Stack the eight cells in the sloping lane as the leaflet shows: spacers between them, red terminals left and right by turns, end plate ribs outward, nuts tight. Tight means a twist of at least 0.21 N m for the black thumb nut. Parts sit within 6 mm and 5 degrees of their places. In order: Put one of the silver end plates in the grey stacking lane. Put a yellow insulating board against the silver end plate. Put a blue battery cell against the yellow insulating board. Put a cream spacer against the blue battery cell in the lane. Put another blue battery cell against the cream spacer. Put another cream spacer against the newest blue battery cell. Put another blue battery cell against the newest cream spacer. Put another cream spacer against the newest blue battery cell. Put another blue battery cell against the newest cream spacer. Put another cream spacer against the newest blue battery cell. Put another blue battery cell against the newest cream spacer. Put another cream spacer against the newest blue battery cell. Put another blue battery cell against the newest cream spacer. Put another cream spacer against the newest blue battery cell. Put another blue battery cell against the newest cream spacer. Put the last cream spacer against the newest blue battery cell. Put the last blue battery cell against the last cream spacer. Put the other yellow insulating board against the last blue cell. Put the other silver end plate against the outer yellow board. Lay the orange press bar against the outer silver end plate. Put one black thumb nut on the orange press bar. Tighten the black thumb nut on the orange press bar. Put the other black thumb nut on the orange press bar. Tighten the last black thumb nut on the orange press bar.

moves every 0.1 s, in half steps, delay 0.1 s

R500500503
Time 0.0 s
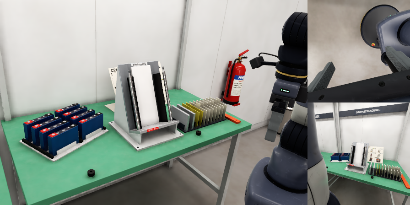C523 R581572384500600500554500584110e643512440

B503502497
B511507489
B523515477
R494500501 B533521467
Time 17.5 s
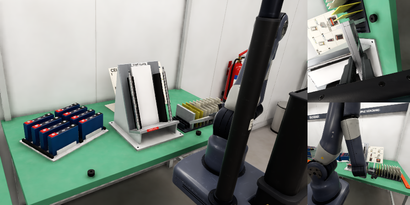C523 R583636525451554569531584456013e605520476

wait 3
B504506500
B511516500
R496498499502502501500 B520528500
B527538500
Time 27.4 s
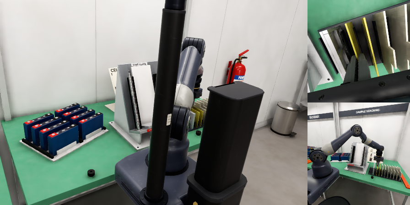C523 R569656588500600500581500558003e548554519

hold
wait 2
R499488496
R499476496
R499458496
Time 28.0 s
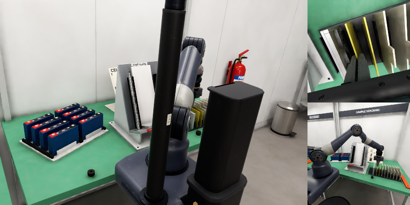C523 R569654588500600500582500558002e548553518

R499444496
R497432495499502502500
R494426492500506506500
R492420483503512513500
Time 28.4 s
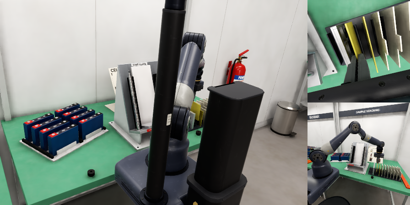C523 R569642587499600500582501557002e547548515

R489416472503518518500
R484420460504522522500
R480434451506524524500
R478446444508526525500
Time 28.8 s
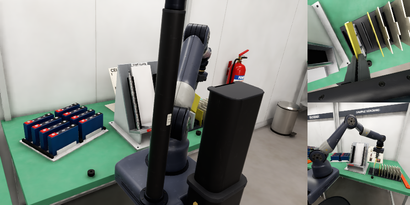C523 R566625581485599504589511545002e548538506

R475458441506526524500
R473468439505526526500
R474476437505526526500
R472484436504524524500
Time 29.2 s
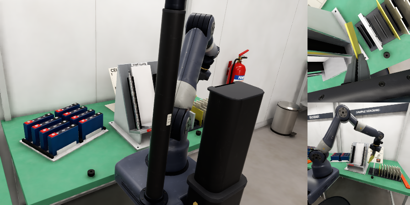C523 R561617568469594513592526528002e547528492

R471488434504524524500
R473492434504526524500
R471496434504528524500
R470502436502526523500
